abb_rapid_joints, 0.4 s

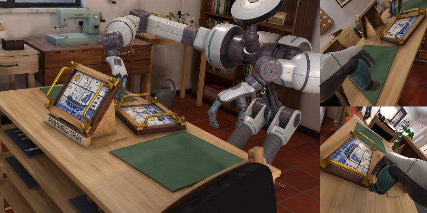R joints -29 111 63 107 115 -47 -35, 726 -308 86, 10 0 -100, 48 88 5, 34, tips 21 31 153, 29 85 155, 6 85 155. L joints 145 71 -103 118 96 -54 3, 679 257 121, 0 0 -100, -71 70 0, 66, tips 21 -15 153, 30 -101 155, 5 -101 154. Torso joints 286. Base. Camera 1997 1104 693, -70 -63 -32, -69 72 8
T_ROB_R: MoveAbsJ [-29.0,111.3,62.9,106.8,114.7,-47.2,-35.1], vmax, fine, tool0;
T_ROB_R: g_MoveTo 33.7;
T_ROB_R: Set_thumb [20.7,30.8,153.5];
T_ROB_R: Set_index [29.5,84.7,154.8];
T_ROB_R: Set_middle [5.9,84.9,154.6];
T_ROB_L: MoveAbsJ [145.1,70.6,-103.3,118.0,95.9,-54.2,3.0], vmax, fine, tool0;
T_ROB_L: g_MoveTo 65.9;
T_ROB_L: Set_thumb [21.0,-14.8,153.1];
T_ROB_L: Set_index [30.2,-101.3,154.8];
T_ROB_L: Set_middle [5.5,-100.7,154.4];
Set_torso [285.8];
Set_base [0.0,0.0,0.0];

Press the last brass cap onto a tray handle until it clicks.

T_ROB_R: MoveAbsJ [-28.4,111.0,63.5,103.1,117.7,-50.0,-38.5], vmax, fine, tool0;
T_ROB_R: g_MoveTo 33.4;
T_ROB_R: Set_thumb [20.9,30.3,153.5];
T_ROB_R: Set_index [29.4,84.1,154.8];
T_ROB_R: Set_middle [6.0,85.0,154.5];
T_ROB_L: Set_thumb [20.9,-14.9,153.2];
T_ROB_L: Set_index [30.2,-101.5,154.8];
T_ROB_L: Set_middle [5.5,-100.0,154.4];
Set_base [-0.1,0.0,0.0];
